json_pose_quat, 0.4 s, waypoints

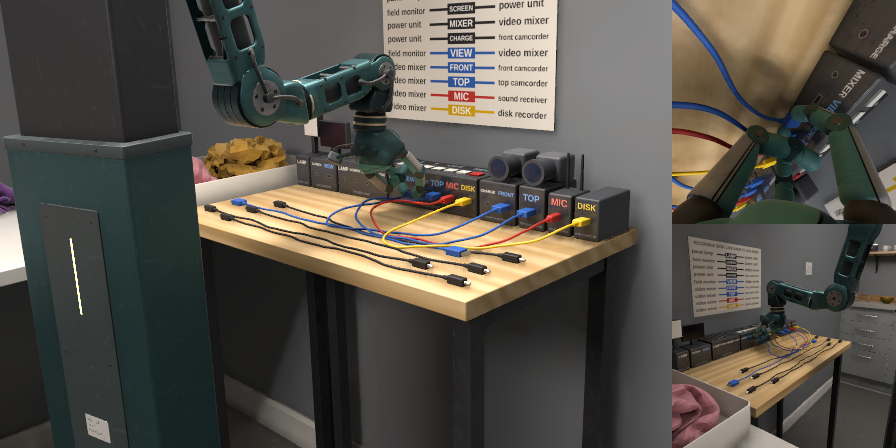R 485 -102 39, 55 -17 -82, 77 -28 58, 28, tips 0 30 106, 16 9 153, -16 9 152. Base. Camera -724 -786 355, 79 55 -26, 56 -83 -5
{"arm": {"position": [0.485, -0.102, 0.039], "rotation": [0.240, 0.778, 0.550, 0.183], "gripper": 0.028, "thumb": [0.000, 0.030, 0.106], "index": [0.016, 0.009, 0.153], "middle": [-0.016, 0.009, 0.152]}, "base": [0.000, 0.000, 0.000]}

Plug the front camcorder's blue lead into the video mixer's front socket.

{"arm": {"position": [0.492, -0.103, 0.039], "rotation": [0.237, 0.779, 0.550, 0.186], "gripper": 0.013, "index": [0.010, 0.006, 0.150], "middle": [-0.011, 0.006, 0.150]}}
